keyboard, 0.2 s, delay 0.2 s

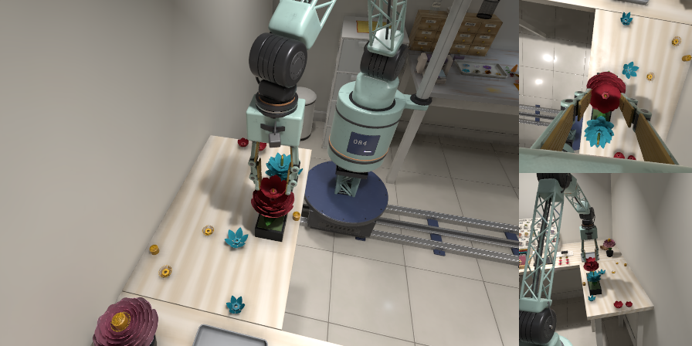R 36 588 559, 0 100 0, -98 0 21, 70. Base. Camera 788, 0 70 71, 100 0 0

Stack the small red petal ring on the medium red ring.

> f5 x5
